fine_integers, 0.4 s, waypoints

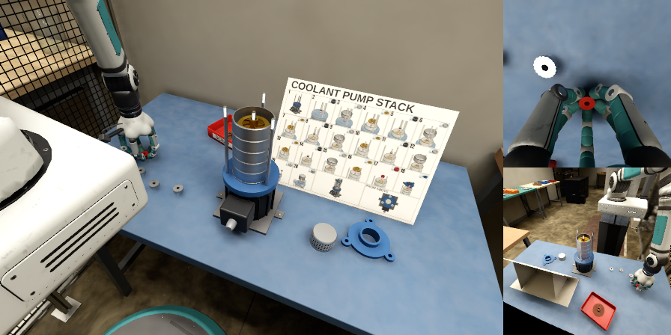R 464 303 16, 0 0 -100, 86 51 0, 22, tips 0 -19 147, 18 -6 147, 11 15 147, -11 16 148, -18 -6 147. Base. Camera 34 -304 584, 66 33 -68, 48 -88 3
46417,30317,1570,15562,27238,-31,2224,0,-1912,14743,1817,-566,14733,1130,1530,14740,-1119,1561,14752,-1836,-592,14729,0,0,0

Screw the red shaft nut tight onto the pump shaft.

46350,30308,1758,15559,27241,-63,485,0,-477,14095,3,38,13780,18,13,13777,2,41,13786,-304,-176,13797,-5,-22,-1
